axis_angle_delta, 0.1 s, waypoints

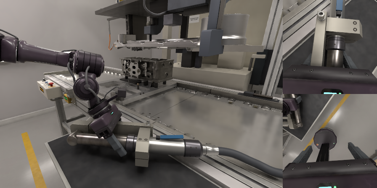R 343 -132 344, 0 0 -100, 0 -100 0, 110. L 567 82 59, 52 -9 -85, -10 -99 4, 69. Camera 631 -295 357, -2 94 -33, 100 2 -1

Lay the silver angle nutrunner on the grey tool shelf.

right position: -0.3 -0.1 0.0; rotation: 0.37 -0.90 0.21 0.2
left position: -4.7 -2.1 -0.4; rotation: 0.36 0.03 -0.93 4.6; gripper: 5.9
